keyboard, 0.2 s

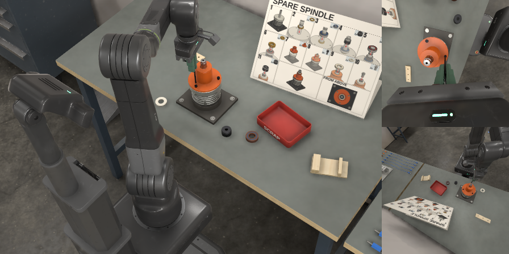R -93 1139 1146, 0 100 0, -39 0 -92, 4. Base. Camera 1349, -7 78 62, 100 9 0

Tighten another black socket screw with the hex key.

> d1 r1 s2 q24 x4
